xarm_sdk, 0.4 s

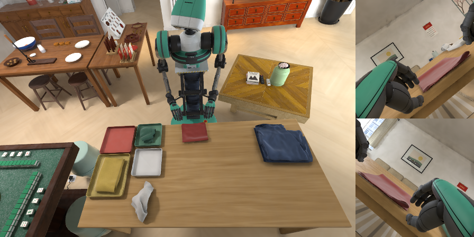R 443 -109 31, 70 25 -67, 63 23 74, 24, tips 15 27 124, 21 66 125, 4 67 125, -12 67 122, -27 69 109. L 438 90 32, 71 -23 -67, -64 21 -74, 25, tips 15 -27 124, 21 -67 125, 4 -66 125, -12 -67 121, -28 -69 109. Base. Camera 1276 -26 1108, -61 -8 -79, -1 100 -9
right.set_servo_cartesian([442.7, -109.3, 30.7, 131.9, 0.3, 109.8])
right.set_gripper_position(216)
right.move_thumb(14.7, 27.0, 124.3)
right.move_index(20.7, 66.3, 125.3)
right.move_middle(4.1, 66.7, 125.5)
right.move_ring(-12.2, 66.9, 121.7)
right.move_little(-27.3, 68.7, 109.0)
left.set_servo_cartesian([437.8, 89.5, 32.0, -132.1, 0.0, -107.9])
left.set_gripper_position(218)
left.move_thumb(15.1, -26.7, 124.4)
left.move_index(21.0, -66.5, 125.1)
left.move_middle(3.8, -66.2, 125.2)
left.move_ring(-12.4, -66.6, 121.3)
left.move_little(-27.8, -68.5, 109.2)
base.move(0.0, 0.0, 0.0)

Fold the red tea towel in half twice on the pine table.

right.set_servo_cartesian([446.3, -107.2, 37.4, 133.4, -0.3, 109.7])
right.set_gripper_position(352)
right.move_thumb(14.7, 17.0, 124.3)
right.move_index(20.7, 76.3, 125.3)
right.move_middle(4.1, 76.7, 125.5)
right.move_ring(-12.2, 76.9, 121.7)
right.move_little(-27.3, 78.7, 109.0)
left.set_servo_cartesian([440.4, 88.7, 37.6, -133.6, 0.0, -107.9])
left.set_gripper_position(351)
left.move_thumb(15.1, -17.7, 124.4)
left.move_index(21.0, -76.5, 125.0)
left.move_middle(3.8, -76.2, 125.2)
left.move_ring(-12.4, -76.6, 121.3)
left.move_little(-27.8, -78.5, 109.2)
base.move(-0.1, 0.0, 0.0)
